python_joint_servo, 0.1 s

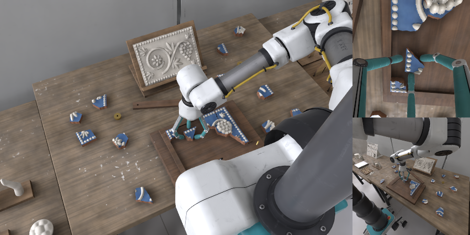R joints 74 37 -118 117 59 -65 -68, 421 -96 44, 0 0 -100, -93 36 0, 43, tips 0 -27 199, 24 14 200, -24 14 200. Torso joints 537. Base. Camera -75 159 997, 50 -21 -84, -38 -93 0
arm.servo_j([1.295, 0.638, -2.059, 2.047, 1.024, -1.134, -1.185])
arm.gripper.move(0.043)
arm.move_thumb(0.000, -0.027, 0.199)
arm.move_index(0.024, 0.014, 0.200)
arm.move_middle(-0.024, 0.014, 0.200)
torso.move(0.537)
base.move(0.000, 0.000, 0.000)

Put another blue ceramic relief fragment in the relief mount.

arm.servo_j([1.313, 0.647, -2.050, 2.069, 1.041, -1.149, -1.186])
arm.move_index(0.025, 0.015, 0.200)
arm.move_middle(-0.024, 0.015, 0.199)
